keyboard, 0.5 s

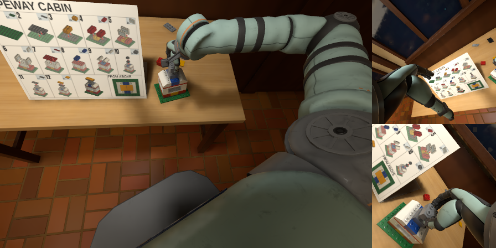R 2 421 407, 0 100 1, -38 -1 92, 26, tips 12 19 105, 18 58 105, 4 58 106. L -185 89 246, 0 100 0, 49 0 -87, 81, tips 13 10 103, 18 -89 104, 3 -90 105. Base. Head -30 55. Camera 1267, 10 91 41, 99 -11 0

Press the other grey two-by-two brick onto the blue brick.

R> f5 w1 i1 e1 l1 x14
